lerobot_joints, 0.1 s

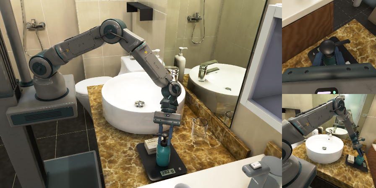R joints 23 58 -11 80 -47 53 -56, 503 -442 128, -35 -61 -71, -86 51 -1, 28. Torso joints 516. Camera 210 -1033 730, 26 82 -50, 95 -30 1
{"j1.pos": 23.4, "j2.pos": 58.0, "j3.pos": -11.1, "j4.pos": 80.1, "j5.pos": -46.6, "j6.pos": 53.5, "j7.pos": -56.3, "grip.pos": 25, "t1.pos": 515.7}

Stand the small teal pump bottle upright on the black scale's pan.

{"j1.pos": 23.4, "j2.pos": 58.0, "j3.pos": -11.1, "j4.pos": 80.1, "j5.pos": -46.6, "j6.pos": 53.6, "j7.pos": -56.5, "grip.pos": 0, "t1.pos": 515.7}
